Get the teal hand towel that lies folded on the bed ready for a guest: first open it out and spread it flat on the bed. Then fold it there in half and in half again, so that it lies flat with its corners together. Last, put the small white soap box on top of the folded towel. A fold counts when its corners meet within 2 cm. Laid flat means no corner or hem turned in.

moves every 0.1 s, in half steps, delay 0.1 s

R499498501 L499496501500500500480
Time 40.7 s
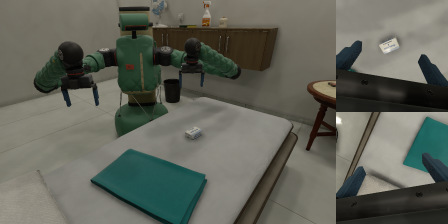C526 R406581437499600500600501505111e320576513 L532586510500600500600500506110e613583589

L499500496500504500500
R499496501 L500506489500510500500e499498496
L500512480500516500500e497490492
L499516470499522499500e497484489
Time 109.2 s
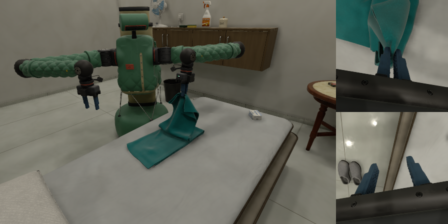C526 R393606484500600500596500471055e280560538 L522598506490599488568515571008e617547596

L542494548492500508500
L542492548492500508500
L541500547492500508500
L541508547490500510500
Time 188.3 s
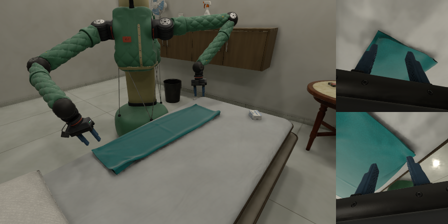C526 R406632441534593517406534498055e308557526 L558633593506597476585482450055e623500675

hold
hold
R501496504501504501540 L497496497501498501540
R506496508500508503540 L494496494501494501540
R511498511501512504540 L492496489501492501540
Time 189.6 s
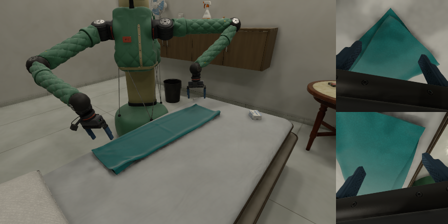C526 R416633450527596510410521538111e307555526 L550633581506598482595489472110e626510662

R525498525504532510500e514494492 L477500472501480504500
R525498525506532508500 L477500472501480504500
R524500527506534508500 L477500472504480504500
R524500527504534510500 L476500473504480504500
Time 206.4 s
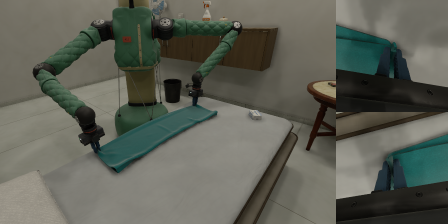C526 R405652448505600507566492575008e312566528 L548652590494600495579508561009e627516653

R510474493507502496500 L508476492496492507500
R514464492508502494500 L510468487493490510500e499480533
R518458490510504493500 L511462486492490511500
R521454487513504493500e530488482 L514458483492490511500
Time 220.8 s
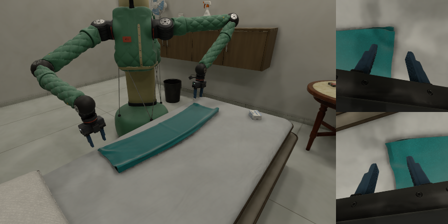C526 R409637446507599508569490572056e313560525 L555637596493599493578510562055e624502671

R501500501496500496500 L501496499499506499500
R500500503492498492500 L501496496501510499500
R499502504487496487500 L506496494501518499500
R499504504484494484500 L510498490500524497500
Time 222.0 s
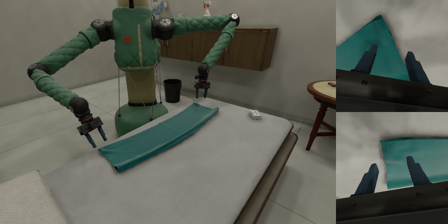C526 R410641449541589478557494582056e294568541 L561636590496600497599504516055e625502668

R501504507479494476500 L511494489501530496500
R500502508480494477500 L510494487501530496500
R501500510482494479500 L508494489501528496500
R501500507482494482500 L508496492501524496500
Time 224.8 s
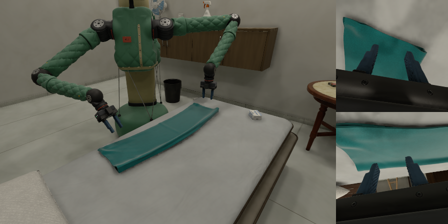C526 R431631470555576464554501584052e291579551 L571632578499600500583500444051e625503665

R565498562503500503500e542524486 L511498486499530499500
R564502564503500503500e542526486 L510500487500528500500
R562502562503500503500e547530487 L511498489500526500500
R565504568503500503500e550534490 L511498489500528500500
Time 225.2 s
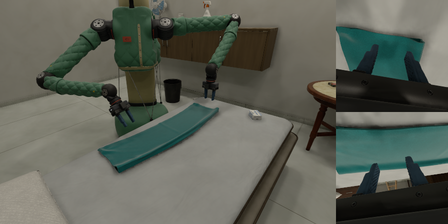C526 R445630483552578466555501584052e299584548 L574632575499600499569500427051e626503663

R561500564 L510498487499528499500
R564498567503500503500 L510498487499526499500
R562494565501500504500 L510498490500526500500
R562494568501500504500 L508498492500526500500
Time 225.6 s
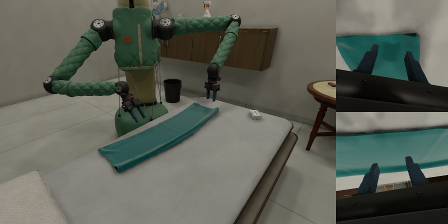C526 R459631497550580467555500584052e310592546 L576633572500600499552500415051e626504662

R562496568 L507500490500528500500
R562494565501500501500 L506498489499528499500
R562496565503500503500e568526489 L507498490499526499500
R561500564e569524490 L506498492500526500500
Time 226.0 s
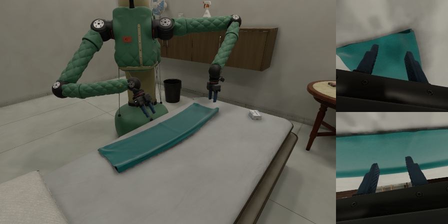C526 R471631510548581468555501583052e323599545 L578633570499600500535500406051e626505661

R562500562501500504500e571526494 L504500493500526500500
R561498564e575528499 L504500493500526500500
R562498568503502503500e576528500 L504500493500526500500
R561500567 L504500496500526500500
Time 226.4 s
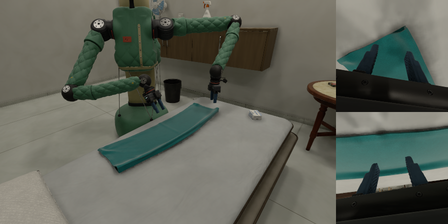C526 R487631525546583469555501583052e338604544 L580634568499600500513500401051e626505660

R562500568501500501500 L503500497499526499500
R558500567501500504500 L501500499499526499500
R559496568 L500500497500526500500
R559496562501500501500e578516510 L500500497499524501500
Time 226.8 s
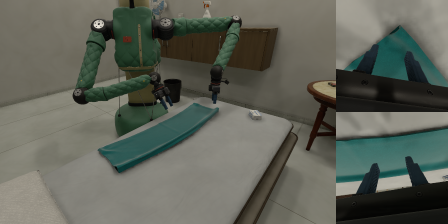C526 R501632540544585470556501583052e354610545 L581635567499600499493499400051e626506659

R559500562503500503500e578516510 L500500497497524500500
R559504562e578518516 L501502499497524500500
R564510567501500501500e582520523 L500502497497524500500
R562510568501500501500e581518527 L499502496497522500500
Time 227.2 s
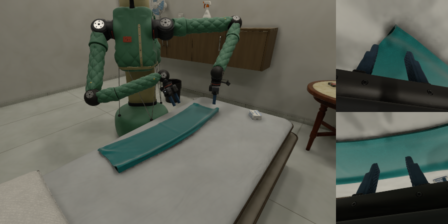C526 R514632554542586471556501583052e371615548 L581636566499600498475498403051e626506659

R561512569501500501500e579518531 L497504497499522501500
R561514569501502501500e576518534 L500506500499522501500
R559518568e575516535 L501506501496522501500
R558516567501500501500e572512535 L500508500496522501500
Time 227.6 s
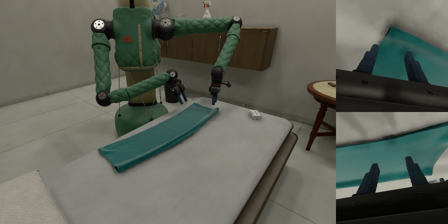C526 R528636569540587472557501582052e388619555 L581637565497600497458497409051e626507658

R559518571e574512540 L499508499497524500500
R554518562501500501500e566510538 L499506501497522500500
R548518557501500501500e559508537 L499504501499520501500
R540512548501500501500e549506533 L499502501499516501500
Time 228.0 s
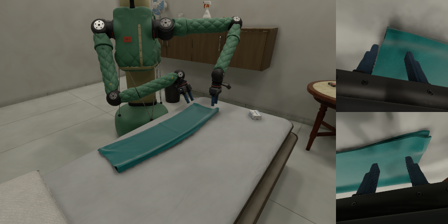C526 R541641583539588472557501582052e402621563 L581640565496600495444494418051e626507658

R532508541e542502525 L497502500497514500500
R525506531e535494510 L500500500497510500500
R517502520500500500500e527486496 L500498500500506500500
R507500510e517490494 L500498500500504500500
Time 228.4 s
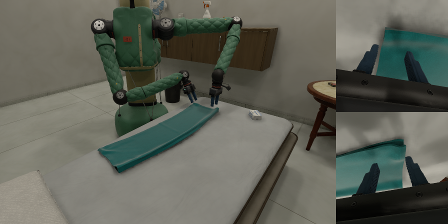C526 R549643592538588473557501582052e411621568 L581641565495600495435492424051e627507658

Re507496499
hold
R500496500 L499496501
R500498500
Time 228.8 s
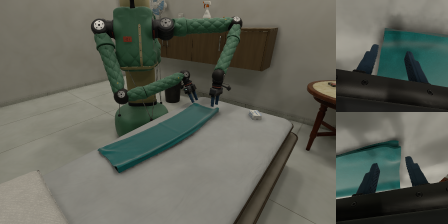C526 R550644593538588473557501582052e413620567 L581641565495600495434492426051e627507657

R500502500 L497500500
R501504499 L497504500
R501508499 L499510501
R501510499 L500514500
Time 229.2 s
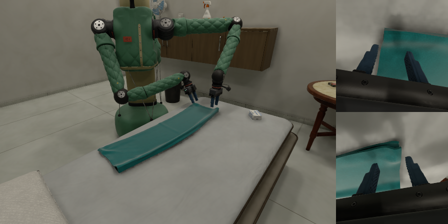C526 R550645593538588473557501582052e413620567 L581642565495600495434492425051e627508657

R503512500 L500518500
R503512500 L500520500
R503512500 L500520500
R501512499 L497520500
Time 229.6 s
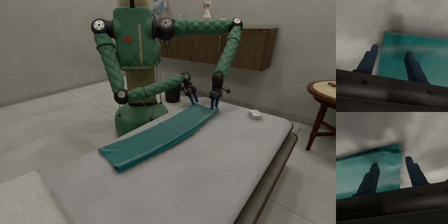C526 R551648592538588473557501582052e413621568 L581647565495600495434492425051e627510655

R500510500 L499520499
R499510501 L501518499
R499508501 L501512499
R500504500 L499506499
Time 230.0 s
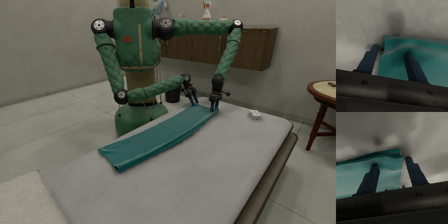C526 R551651592538588473557501582052e412621568 L581652564495600495434492425051e627513652

L499502499
R499502501 L500500500
hold
L500498500
R500502500503500500497 L500498500500500500497
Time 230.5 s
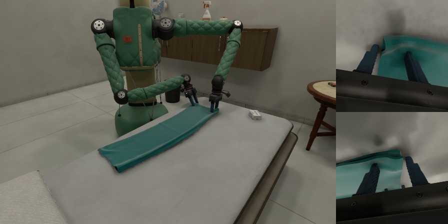C526 R551651592538588472557501582052e412622569 L581652564494600495434492426051e627514652

hold
R499502501500500500497
L500498500501500499497
R500502503501500499497
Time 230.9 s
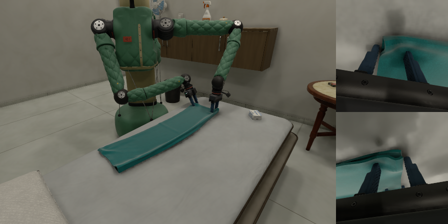C526 R551651592538588472557501582047e412621568 L581652564494600495434492426046e627513652

L501498501500498500497
R500502503503500500497
L500500503500500497497
R500502503501500499497
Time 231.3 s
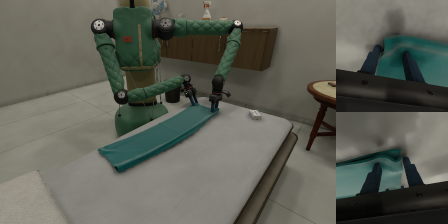C526 R551651592538588473557501582043e412622569 L581652564494600495434492425043e627513652

L500498503501500499497
R500502503501500499497
L500500503500500500497
R500502503503500500497
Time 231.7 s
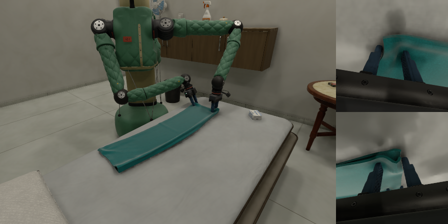C526 R551651592538588472557501582038e412622569 L581652564494600494434492425036e627514651

L501498504501500499497
R500502503500500500497
L500500503501500499497
R500502503501500499497
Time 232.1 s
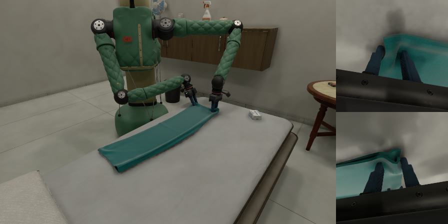C526 R551651592538588472557502582034e412622569 L581652564494600494434492425031e627513652

L500500503501500499497
R500502503503500500497
L500500503501500499497
R500502503501500499497
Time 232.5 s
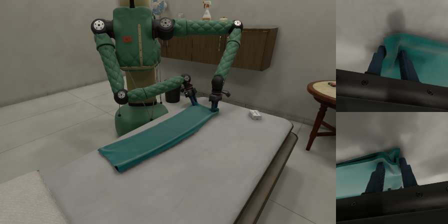C526 R551651592537588472557501582030e412622569 L581652564494600495434492425027e627514651

L501500504500500500497
R500502503501498499497
L501500504501500499497
R500502503501500501497
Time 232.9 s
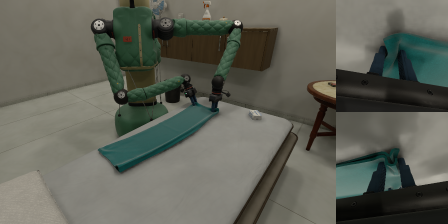C526 R551651592538588472557501582026e412622569 L581652564494600494434492425025e627513652

Re506498497 L500500503501500499497
R500502503501500499497
L501500504501500499497
R500502503501500499497
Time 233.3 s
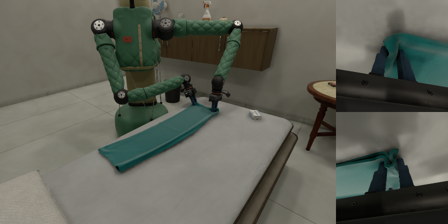C526 R551651592538588472557501582022e412621568 L581652564494600494434492426021e627514652

L501500504501500499497
R500502503501500501497
L500500503501500499497
R500502503501500499497
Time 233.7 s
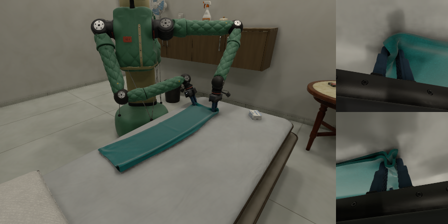C526 R551651592538588472557501582019e412621568 L581652564494600494434492426017e627514652

L501500504501500499497
R500502503501500499497
L503500503501500499497
R500502503501498501497
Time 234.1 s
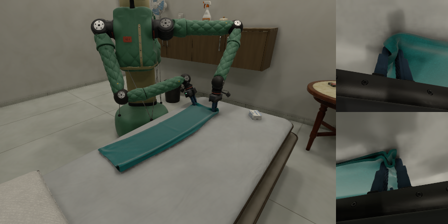C526 R551651592538588472558501582017e412621568 L581652564494600495434492426014e627514652

L500500503500500500497
R500502503500500500497
L500500503501500499497
R500502503501500499497
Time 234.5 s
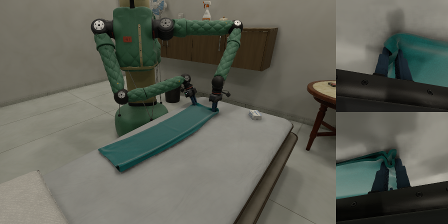C526 R551651592538588472557501582015e412621568 L581652564494600494434492426013e627513652

hold
R499504501501500501497
hold
R499502501500500500497
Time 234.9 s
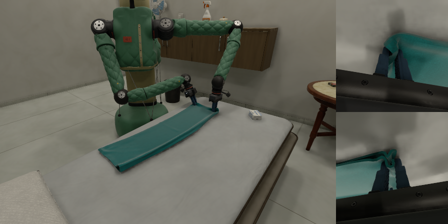C526 R551651592538588473557501582014e412621568 L581652564494600495434492426013e627514652

hold
R500504503500500500493 L500500503501500499494
R499504504501500501494 L500500503501500499494
R499502504503498500495 L500500503500500500494
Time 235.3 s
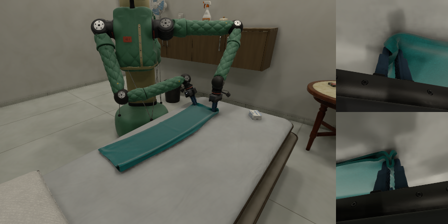C526 R551651592538588472558501582010e412621568 L581652564494600495434492426012e627514652

R499502501501498499495 L500500503500500500495
R499502501500500500495 L500500503501500499495
L501500501501500499495
hold
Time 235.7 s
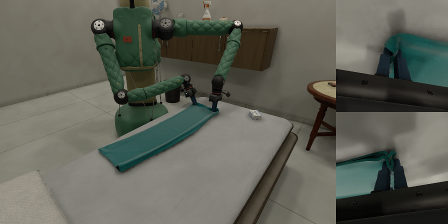C526 R551651592538588473557501582009e412621568 L581652564494600495434493426009e627514652

hold
hold
R494498500 L497494497
R490492493 L493488493
R486482486503500500500 L484482487
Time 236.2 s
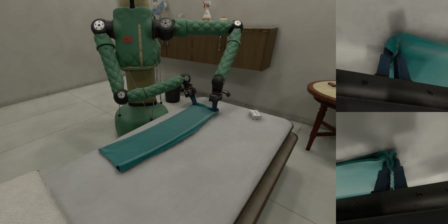C526 R551651592538588473557501582009e412621568 L581652564494600495434493426009e627514652

R483472480 L479474482
R479466473501502499500 L473464476
R475462469e480488475 L469456472
R472456466501502499500e479486470 L467452470501500499500
